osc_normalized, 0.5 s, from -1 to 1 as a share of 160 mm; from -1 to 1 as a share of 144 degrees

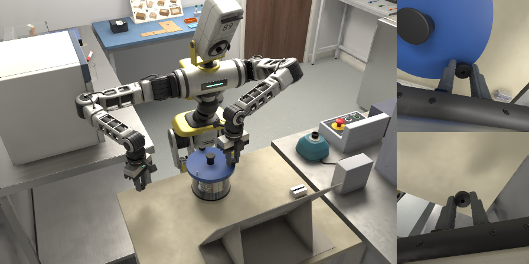R 351 -394 78, 0 0 -100, 66 -75 0, 25. L 420 -50 145, 1 0 -100, -20 98 0, 25. Base. Camera 1375 -503 1061, -76 26 -59, 34 94 -3

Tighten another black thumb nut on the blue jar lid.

[0.000, 0.000, 0.000, 0.000, 0.000, 0.000, 0.64, 0.003, 0.004, -0.001, 0.000, 0.000, -0.424, 0.65, 0.000, 0.000, 0.000]
